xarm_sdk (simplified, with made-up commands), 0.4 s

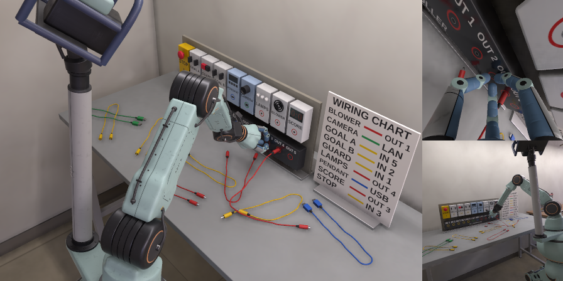R 612 292 88, 80 7 -60, 37 -84 39, 10, tips 0 -14 147, 10 6 146, -12 6 147. Base. Camera -272 -687 1044, 45 67 -59, 83 -56 -1
arm.set_servo_cartesian([612.4, 291.6, 87.7, 147.0, -44.1, 48.3])
arm.set_gripper_position(61)
arm.move_thumb(0.0, -13.7, 146.9)
arm.move_index(10.2, 6.0, 145.8)
arm.move_middle(-12.0, 6.4, 146.7)
base.move(0.0, 0.0, 0.0)

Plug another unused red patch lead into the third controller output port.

arm.set_servo_cartesian([607.2, 290.9, 86.6, 147.0, -44.1, 50.1])
arm.set_gripper_position(155)
arm.move_thumb(0.0, -19.8, 146.9)
arm.move_index(21.2, 12.3, 147.8)
arm.move_middle(-16.6, 9.9, 146.8)
base.move(0.0, 0.2, 0.0)
